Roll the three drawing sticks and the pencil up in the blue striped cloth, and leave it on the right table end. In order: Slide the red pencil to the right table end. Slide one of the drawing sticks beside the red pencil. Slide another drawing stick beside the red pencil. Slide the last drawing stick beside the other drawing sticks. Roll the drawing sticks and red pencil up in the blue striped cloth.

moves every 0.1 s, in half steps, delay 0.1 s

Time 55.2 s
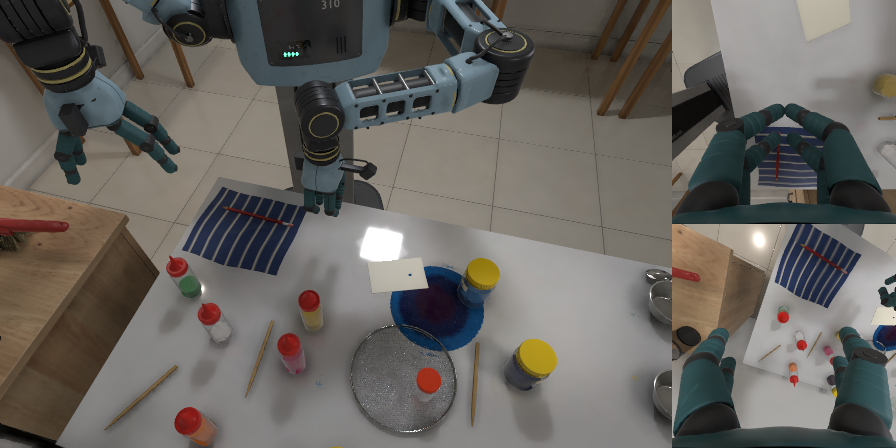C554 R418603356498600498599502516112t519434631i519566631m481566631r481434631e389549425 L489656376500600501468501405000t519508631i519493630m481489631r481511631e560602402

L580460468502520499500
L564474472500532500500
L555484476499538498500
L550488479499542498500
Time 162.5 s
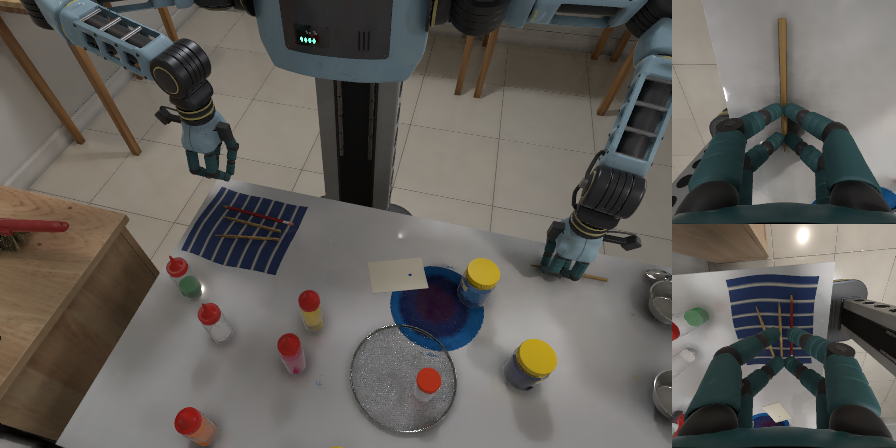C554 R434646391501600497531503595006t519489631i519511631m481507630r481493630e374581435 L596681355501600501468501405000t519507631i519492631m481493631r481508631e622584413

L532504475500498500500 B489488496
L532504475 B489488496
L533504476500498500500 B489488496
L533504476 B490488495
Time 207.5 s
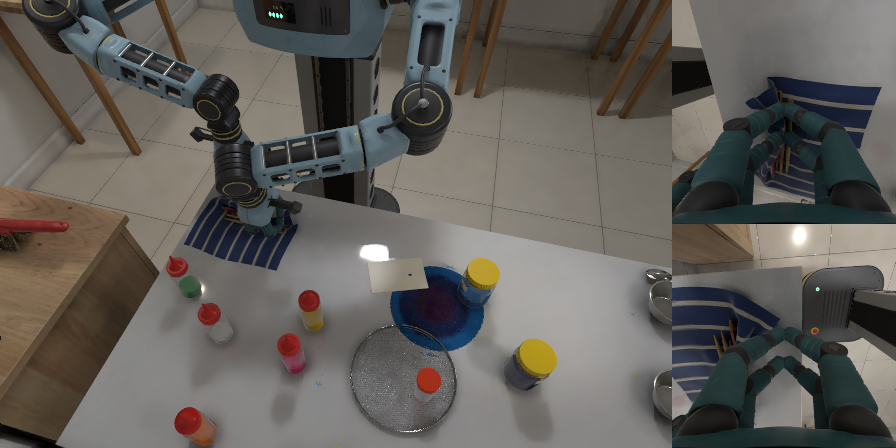C554 R437675409500600497531502595000t519495631i519506632m481506631r481494632e373593437 L456676383508596526469527409000t519506632i519495632m481492632r481508632e528612383

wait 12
R502498499495498503500t500505498i500490496m500491496r500509496
R504498495488498504500t500496499i500501498m500501498r500499498 L502496504
R507496492479498506500t500485500i500515499m500515500r500485500 L503494505
R509494491473496509500t500481500i500521499m500522500r500478500 L504492507
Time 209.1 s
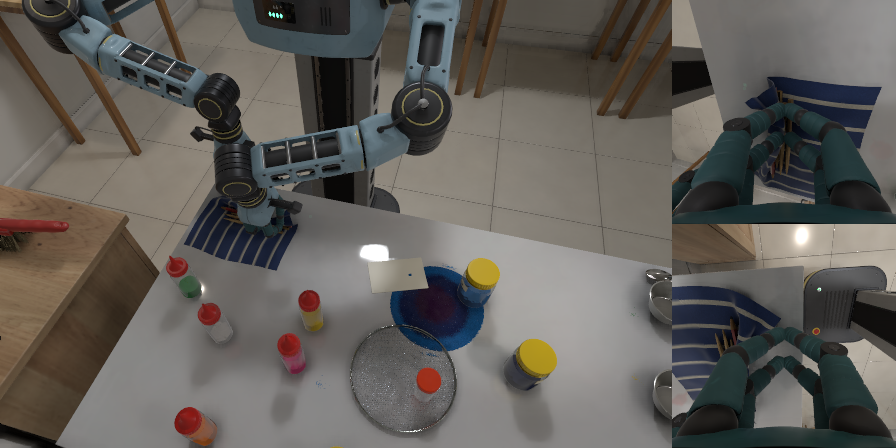C554 R438674409499600495530505595000t519494631i519507632m481506631r481494632e373592436 L456676383508596526469527409000t519506632i519495632m481492632r481508632e528612383

R511492490469496509500t500481500 L504492507
R511492490467496510500t500489500i500512500 L504492507
R510494488467496510500 L504492507
R510494488467496510500r500498499 L504492507
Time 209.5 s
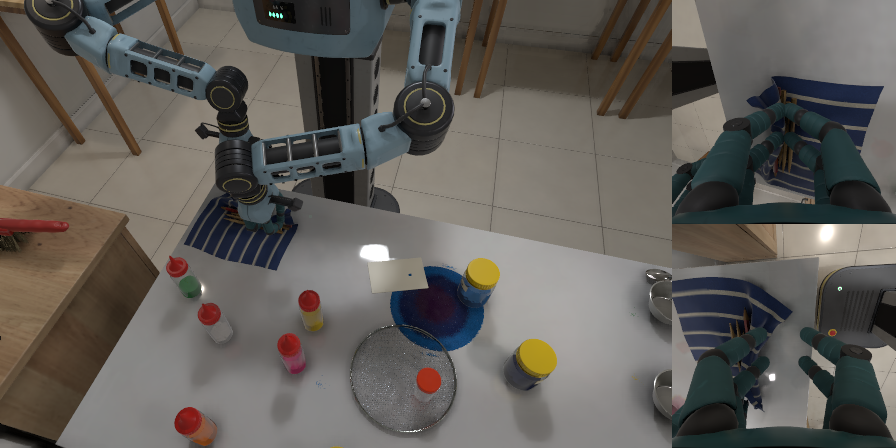C554 R439673407494598479527522594036t519474631i519526631m481526632r481474632e374593435 L456675384508596526469527409000t519506632i519495632m481492632r481508632e528612383

R508498489467496510500 L504490507
R510504493467496510500e523512479 L504490507
R510508493465498511500 L504490507
R508512494467500510500 L504492507
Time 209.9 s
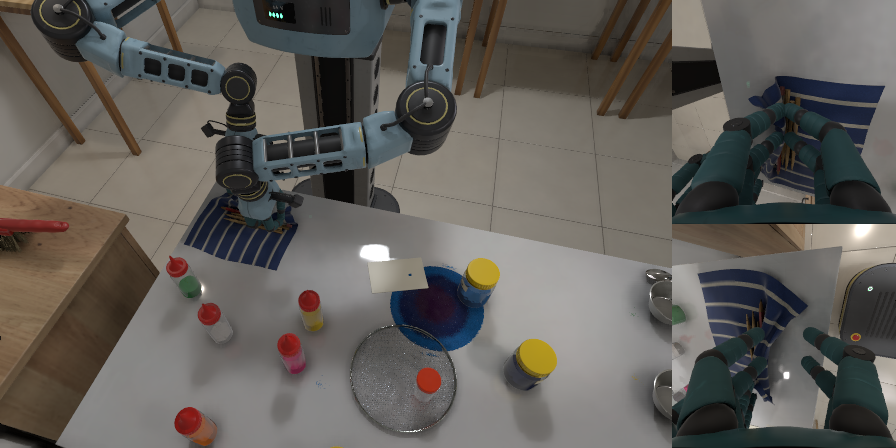C554 R440672404489591460523541588040t519472631i519528631m481528631r481472631e377595432 L457674385508596526469527409000t519506632i519495632m481492632r481508632e529612383

R507512496471500508500 L504494507
R505510497477500507500 L504494507
hold
R503502501492500502500
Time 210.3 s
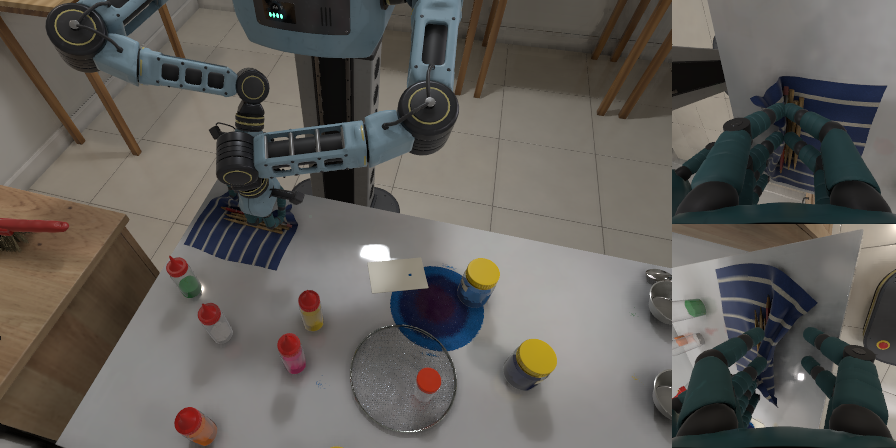C554 R441674403485582445520557580040t519472631i519528631m481528631r481472631e382599429 L457672386508596526469527409000t519506632i519495632m481492632r481508632e530611383

R503500501
hold
hold
hold
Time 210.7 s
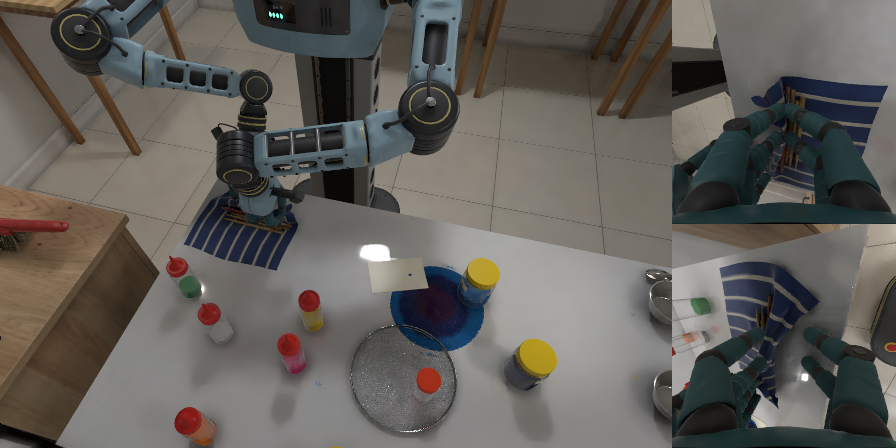C554 R441674403484580443520560578040t519472631i519528631m481528631r481472631e383600428 L457672386508596526469527409000t519506632i519495632m481492632r481508632e530611383

hold
hold
hold
hold
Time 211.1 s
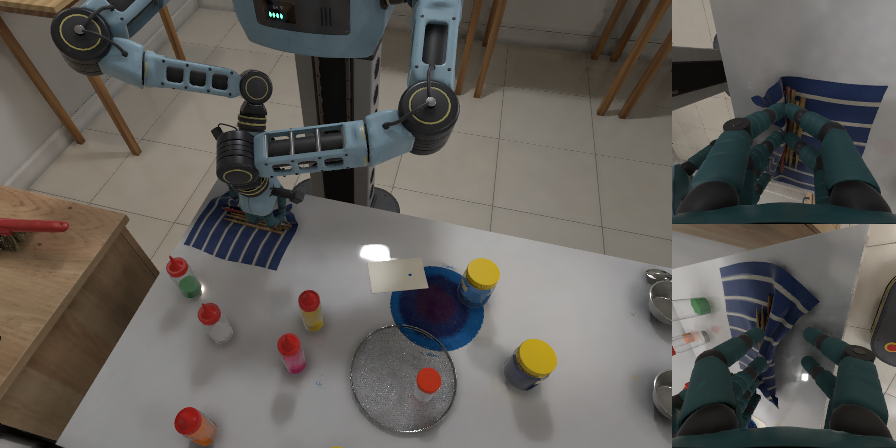C554 R441674403484580443520560578040t519472631i519528631m481528631r481472631e383600428 L457672386508596526469527409000t519506632i519495632m481492632r481508632e530611383

hold
hold
hold
hold
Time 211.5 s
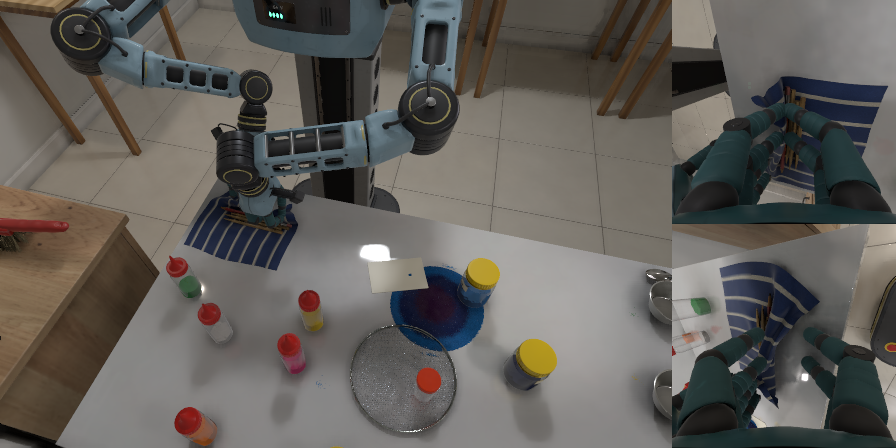C554 R441674403484580443520560578040t519472631i519528631m481528631r481472631e383600428 L457672386508596526469527409000t519506632i519495632m481492632r481508632e530611383

hold
hold
hold
hold
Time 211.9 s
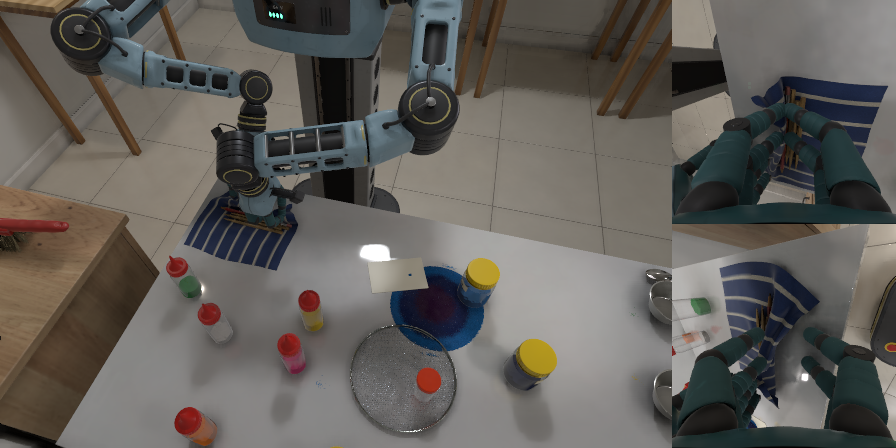C554 R441674403484580443520560578040t519472631i519528631m481528631r481472631e383600428 L457672386508596526469527409000t519506632i519495632m481492632r481508632e530611383

hold
hold
hold
hold
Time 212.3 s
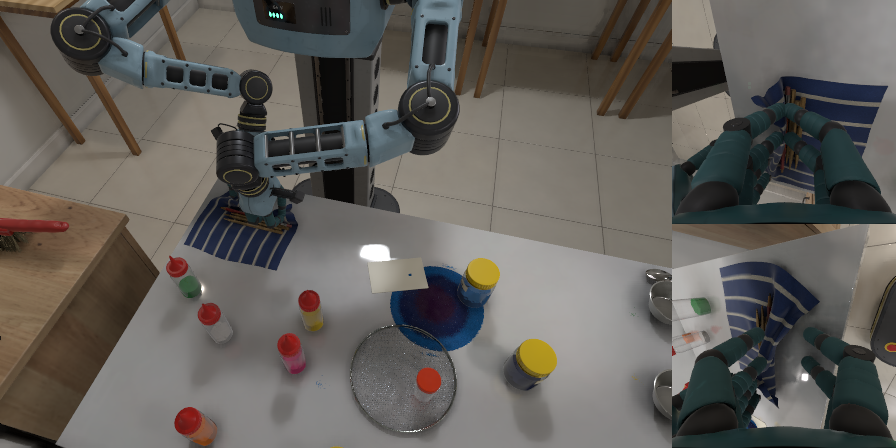C554 R441674403484580443520560578040t519472631i519528631m481528631r481472631e383600428 L457672386508596526469527409000t519506632i519495632m481492632r481508632e530611383

hold
hold
hold
hold
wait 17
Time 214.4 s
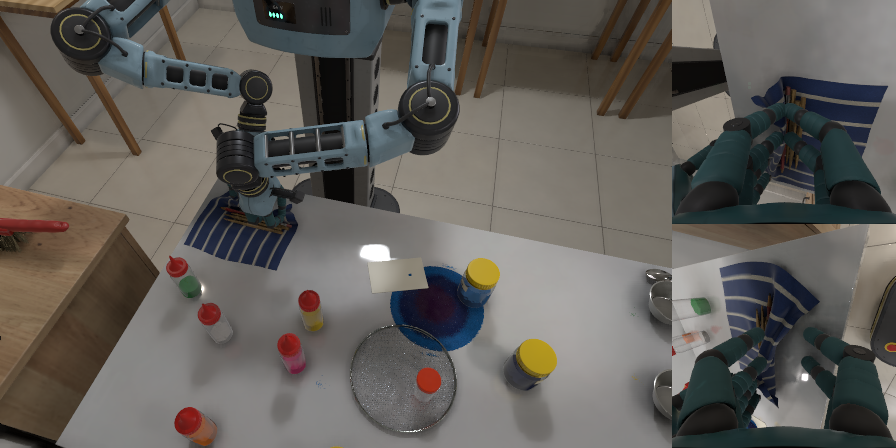C554 R441674403484580443520560578040t519472631i519528631m481528631r481472631e383600428 L457672386508596526469527409000t519506632i519495632m481492632r481508632e530611383

hold
hold
hold
hold
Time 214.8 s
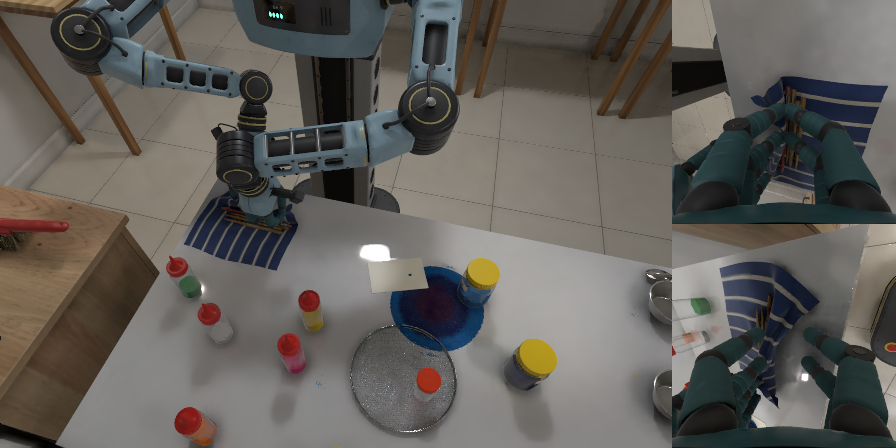C554 R441674403484580443520560578040t519472631i519528631m481528631r481472631e383600428 L457672386508596526469527409000t519506632i519495632m481492632r481508632e530611383

hold
hold
hold
hold
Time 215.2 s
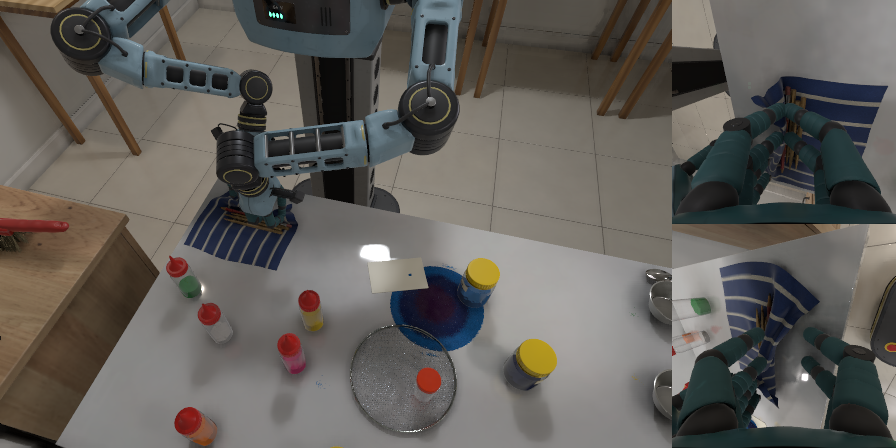C554 R441674403484580443520560578040t519472631i519528631m481528631r481472631e383600428 L457672386508596526469527409000t519506632i519495632m481492632r481508632e530611383

hold
hold
hold
hold
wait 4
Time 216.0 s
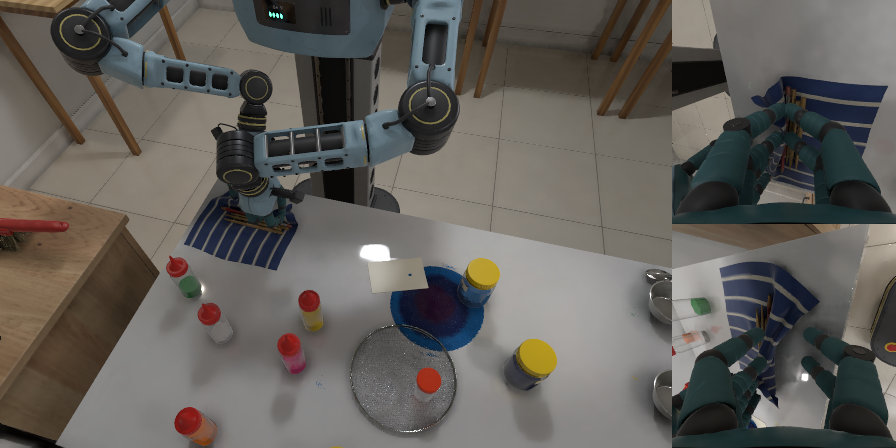C554 R441674403484580443520560578040t519472631i519528631m481528631r481472631e383600428 L457672386508596526469527409000t519506632i519495632m481492632r481508632e530611383

hold
hold
hold
hold
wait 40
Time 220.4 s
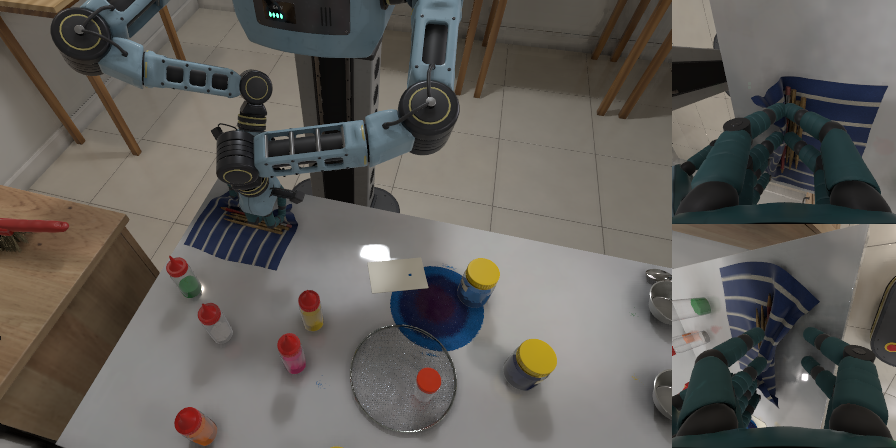C554 R441674403484580443520560578040t519472631i519528631m481528631r481472631e383600428 L457672386508596526469527409000t519506632i519495632m481492632r481508632e530611383

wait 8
R500500500500506500500 L502500504
R499500498500514500500 L503498505
R500500496500526500500 L505498509
R499500494500534500500 L505498511
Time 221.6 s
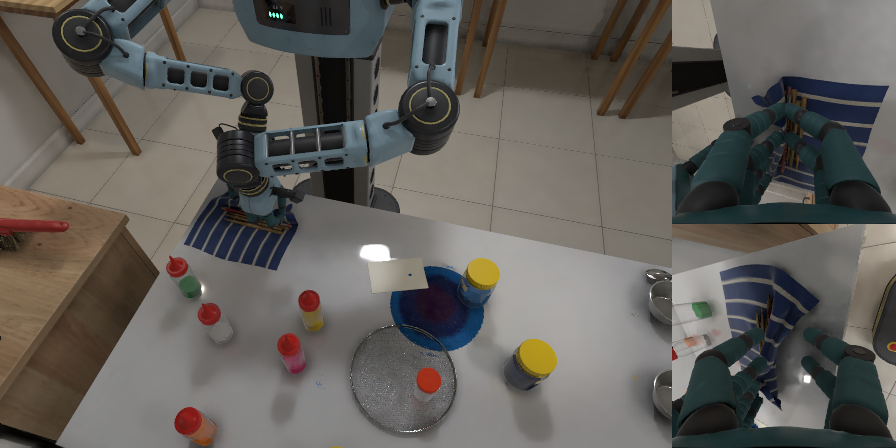C554 R441674402481580444524559577040t519472631i519528631m481528631r481472631e383600428 L457672386508596526469527409000t519506632i519495632m481492632r481508632e530611383

R500500491500540500500 L505498511
R499500489500540500500 L505500509
R499500489500542500500e528518488
R497500490500540500500e530508485
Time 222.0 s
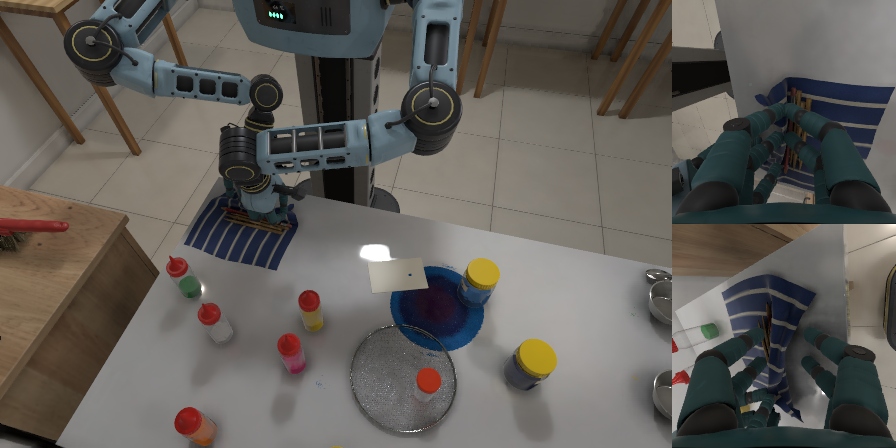C554 R440675401469581449540559570040t519472631i519528631m481528631r481472631e386605427 L458672388508596526469527409000t519506632i519495632m481492632r481508632e531612382

R495498489500536500500e525498483 L501498502
R494500488500528500500e518492486
R490498485500520500500e510492493
R488498481498512501500
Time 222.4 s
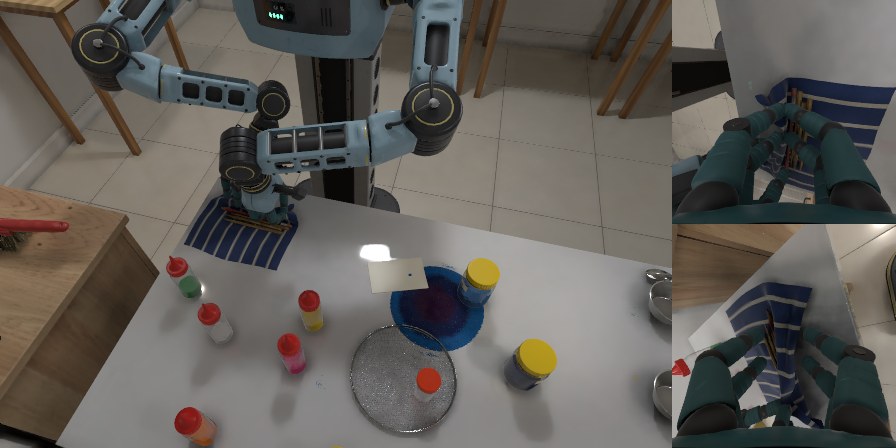C554 R439675399460581457553559561040t519472631i519528631m481528631r481472631e390605424 L458672388508596526469527409000t519506632i519495632m481492632r481508632e531612382

R486498482500508500500
R486496482
R488492481501500497500
R489490483503496496500
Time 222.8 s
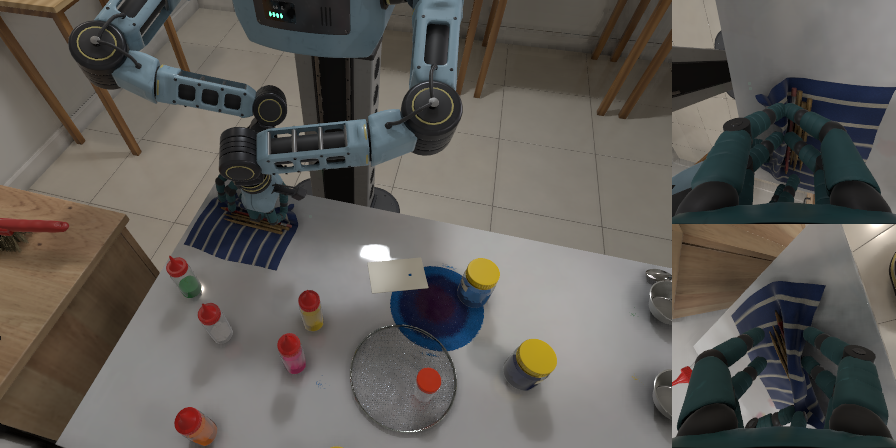C554 R436674396458581459556559558040t519472631i519528631m481528631r481472631e390604424 L458672388508596526469527409000t519506632i519495632m481492632r481508632e531612383

R491490487503494496500
R493490490503496496500
hold
hold
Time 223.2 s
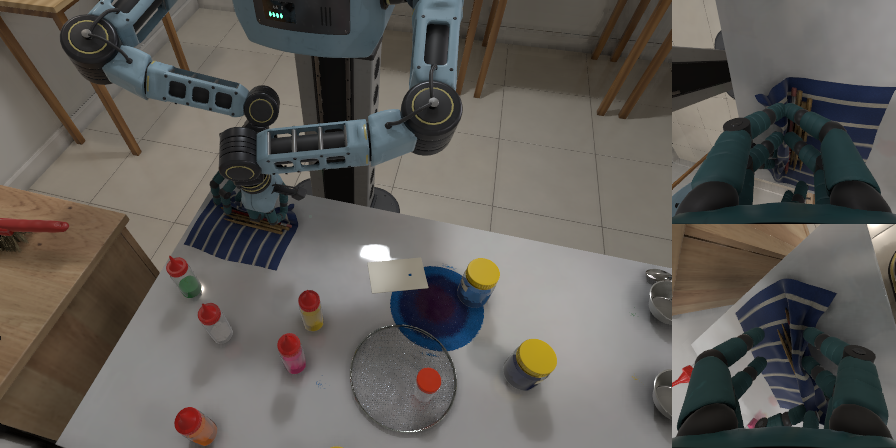C554 R435673394461582459556557560040t519472631i519528631m481528631r481472631e387602425 L458672388508596526469527409000t519506632i519495632m481492632r481508632e531612383

hold
hold
hold
hold
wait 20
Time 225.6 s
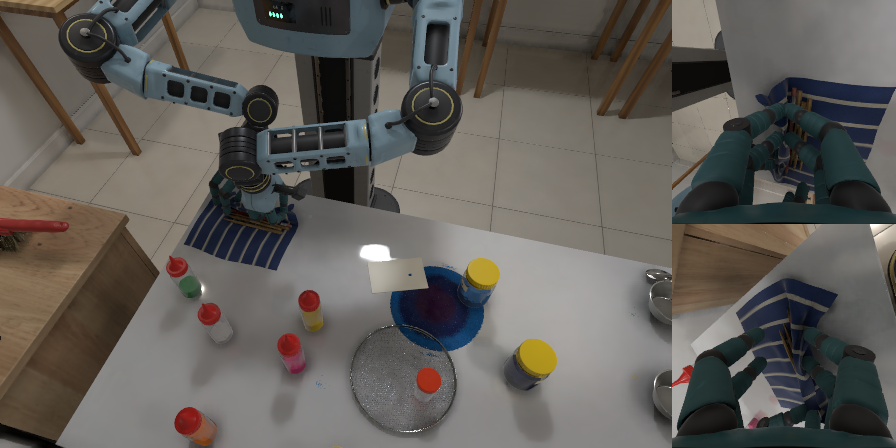C554 R435673394461583459556556561040t519472631i519528631m481528631r481472631e387602426 L458672388508596526469527409000t519506632i519495632m481493632r481508632e531612383

hold
hold
hold
hold
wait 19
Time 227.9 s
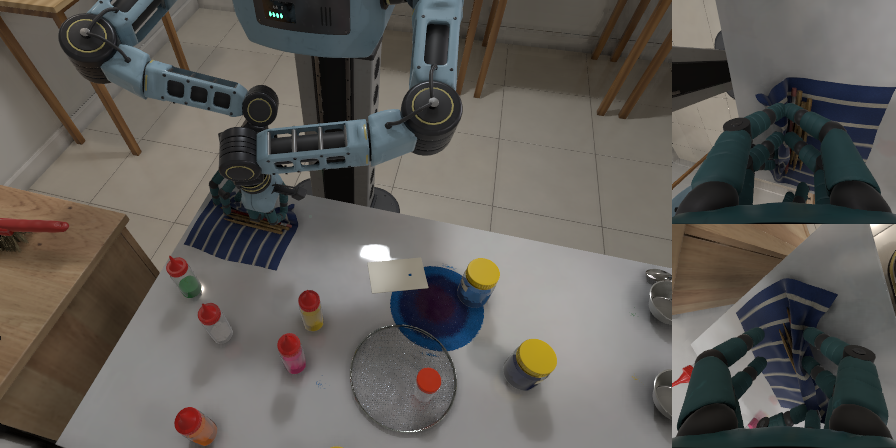C554 R435673394461583459556556561040t519472631i519528631m481528631r481472631e387602426 L458672388508596526469527409000t519506632i519495632m481493632r481508632e531612383

hold
hold
hold
hold
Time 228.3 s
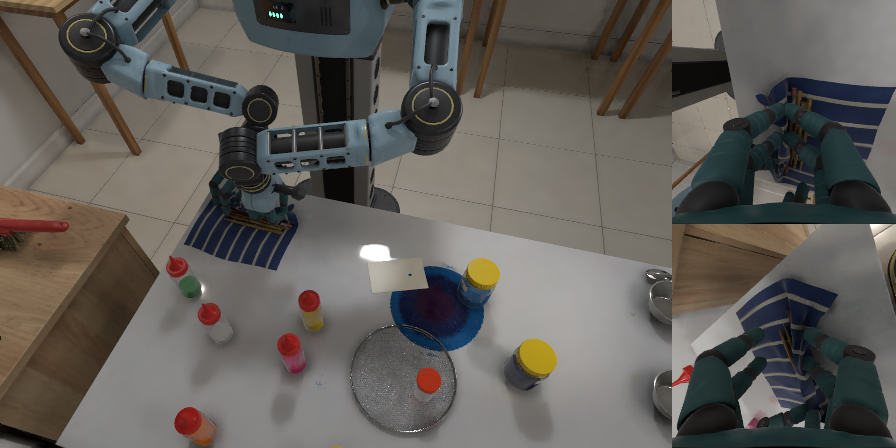C554 R435673394461583459556556561040t519472631i519528631m481528631r481472631e387602426 L458672388508596526469527409000t519506632i519495632m481493632r481508632e531612383

R497498504502502504500
R495498507504506507500
R492498511506512512500
R489498514508516516500
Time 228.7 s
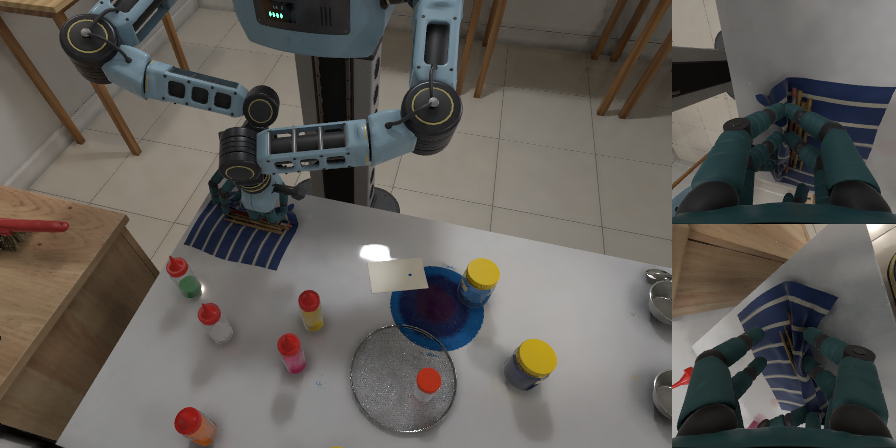C554 R434673394458582461556557560040t519472631i519528631m481528631r481472631e387602425 L458672388508596526469527409000t519506632i519495632m481493632r481508632e531612383

R487498518508516516500
R485498519509514513500
R482498518507510510500
R480498517506508508500
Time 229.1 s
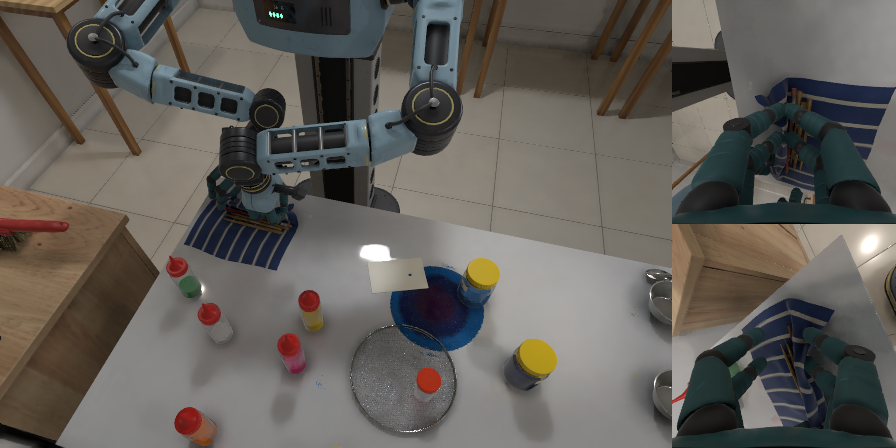C554 R432672397449580469556559558040t519472631i519528631m481528631r481472631e390603424 L458672388508596526469527409000t519506632i519495632m481493632r481508632e531612383

R479498515505506506500e496490500
R476498515505504506500e495482498
R476498515e490476498
R477498516503498501500e487476502
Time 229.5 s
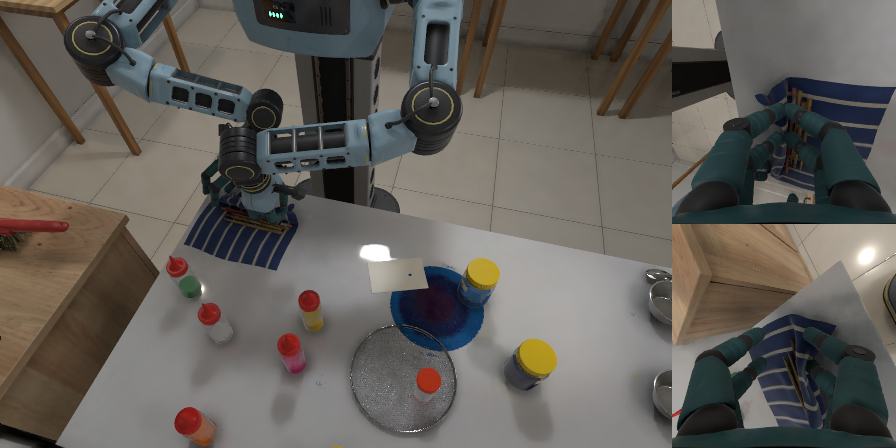C554 R428672400445579473556559559040t519472631i519528631m481528631r481472631e389602424 L458672388508596526469527409000t519506632i519495632m481493632r481508632e531611383

R480498513501496502500
R483498511
R490498507
R496498505500498500500
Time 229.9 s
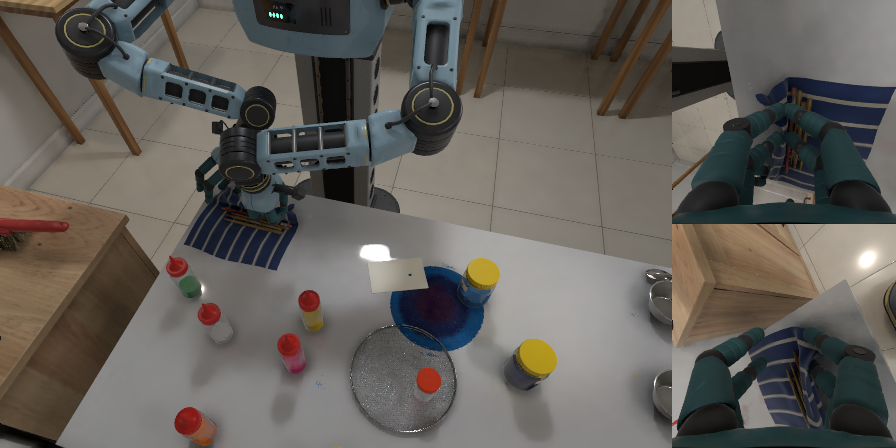C554 R424672401445579473554559560040t519472631i519528631m481528631r481472631e387599425 L458672388508596526469527409000t519506632i519495632m481493632r481508632e531612382

hold
hold
hold
hold
hold
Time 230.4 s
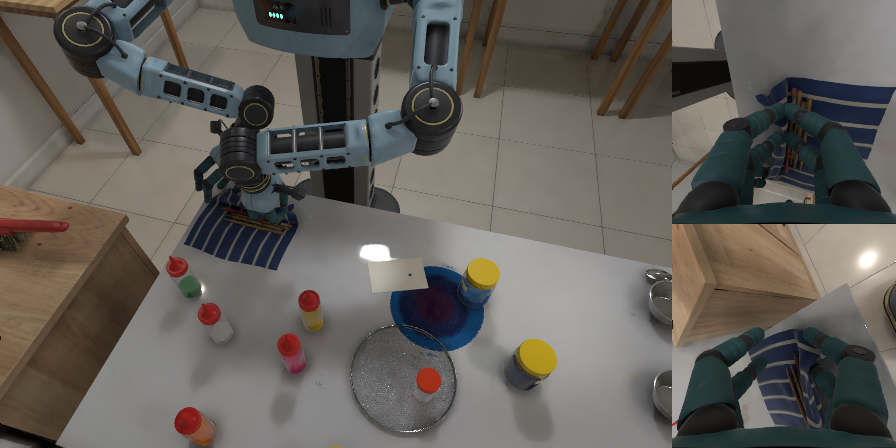C554 R424672402445579472554559560040t519472631i519528631m481528631r481472631e386598425 L458672388508596526469527409000t519506632i519495632m481493632r481508632e531612382

hold
hold
hold
hold
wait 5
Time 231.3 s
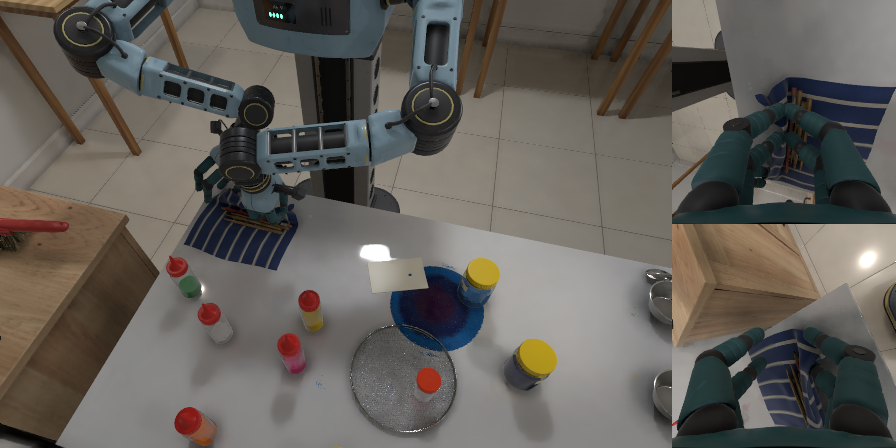C554 R424672402445579473554559560040t519472631i519528631m481528631r481472631e386598425 L458672388508596526469527409000t519506632i519495632m481493632r481508632e531612382

hold
R505502506t500505500i500495500m500494500r500504500
R507506510r500505500
R508508512t500505500i500495500
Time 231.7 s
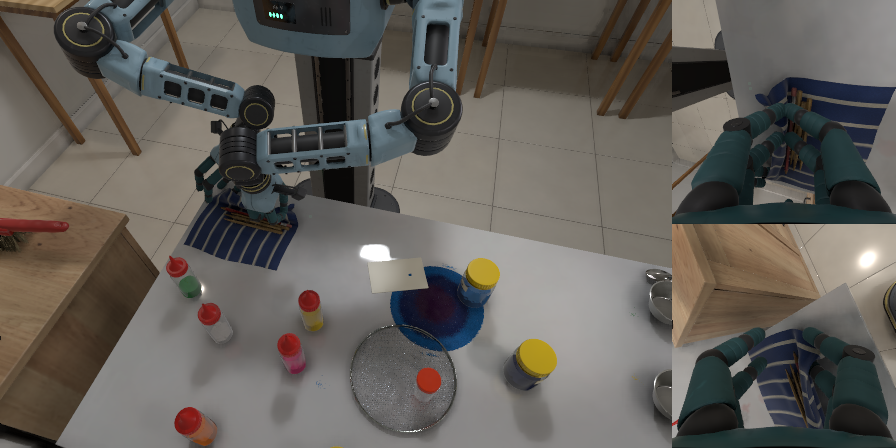C554 R424672402445579472554559560036t519474631i519526631m481526631r481473631e387599425 L458672388508596526469527409000t519506632i519495632m481493632r481508632e531612382

R507508510t500505500i500495500m500494500r500505500
R505504506t500505500i500495500m500494500r500504500
Rt500505500i500495500m500494500r500504500
Rt500505500i500495500m500494500r500504500
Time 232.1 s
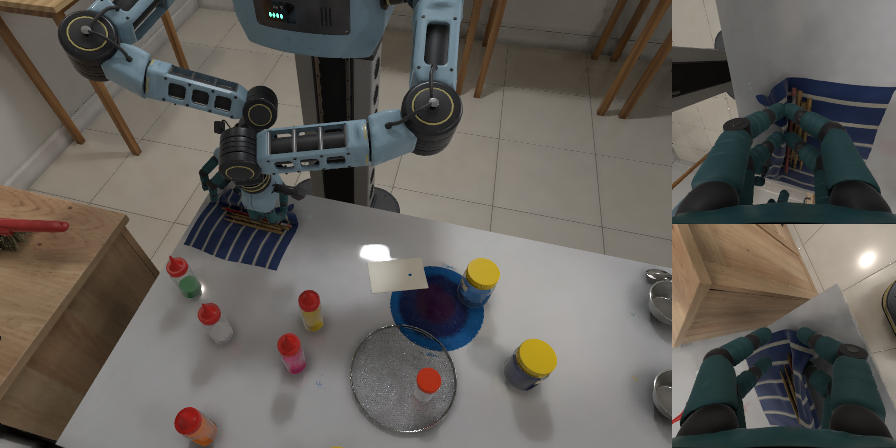C554 R425673403445579472554559560024t519481631i519520631m481519631r481479631e388600425 L458672388508596526469527409000t519506632i519495632m481493632r481508632e531612382

Rt500505500i500495500m500494500r500504500
Rt500505500i500495500m500494500r500504501
Rt500505500i500495500m500494500r500504501
Rt500505500i500495500m500494500r500505500
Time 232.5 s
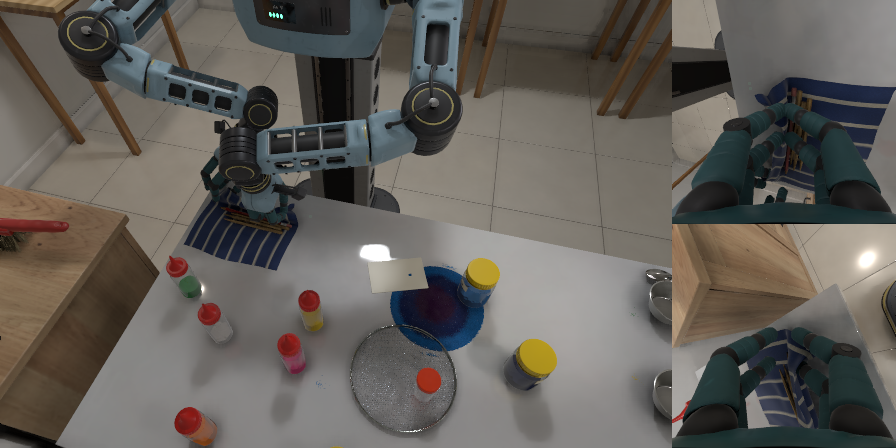C554 R425673403445579473554559560011t519487631i519514631m481512631r481483631e388600424 L458672388508596526469527409000t519506632i519495632m481493632r481508632e531612382

Rt500505500i500495500m500494500r500506500
Rt500505500i500495500m500494500r500506500
Rt500505500i500495500m500494500r500506500
Rt500505500i500495500m500494500r500506500
